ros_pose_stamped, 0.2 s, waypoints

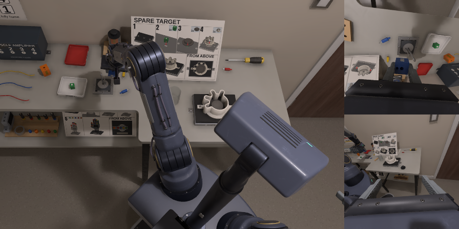R 356 -296 343, 36 81 -46, 88 -45 -11, 110. L 197 682 144, 8 37 -93, -71 67 21, 33. Base. Camera -274 3 1236, 40 28 -87, 69 -72 9
right_pose: {position: {x: 0.3558, y: -0.2962, z: 0.3427}, orientation: {x: -0.743, y: -0.421, z: -0.419, w: 0.309}}
right_gripper: {position: 0.1100}
left_pose: {position: {x: 0.1973, y: 0.6821, z: 0.1439}, orientation: {x: -0.373, y: 0.908, z: 0.159, w: 0.107}}
left_gripper: {position: 0.0332}
base: {forward: 0.0000, left: 0.0000, turn_left: 0.000}

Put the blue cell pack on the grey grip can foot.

right_pose: {position: {x: 0.3559, y: -0.2963, z: 0.3427}, orientation: {x: -0.743, y: -0.421, z: -0.419, w: 0.309}}
left_pose: {position: {x: 0.1835, y: 0.7008, z: 0.1421}, orientation: {x: -0.374, y: 0.908, z: 0.157, w: 0.109}}
left_gripper: {position: 0.0000}
